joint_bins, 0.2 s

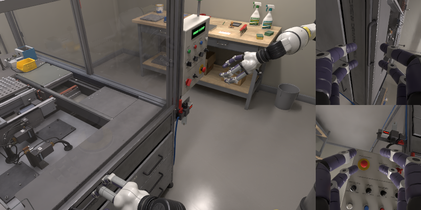R joints 126 70 -117 140 -126 74 157, 675 -430 1039, 76 -8 -65, -7 98 -20, 68, tips 29 -47 234, 29 47 235, -29 47 234, -29 -47 235. L joints 114 78 -126 108 -135 26 55, 865 635 934, 86 -9 -50, 50 -4 86, 68, tips 29 47 235, 29 -47 234, -29 -47 235, -29 47 235. Torso joints 555. Camera 419 1000 1774, 39 -71 -58, -88 -47 -2

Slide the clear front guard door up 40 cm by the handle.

128 128 128 128 128 128 128 86 128 128 128 128 128 128 128 128 128 128 128 128 128 128 128 128 128 128 128 86 128 128 128 128 128 128 128 128 128 128 128 128 128
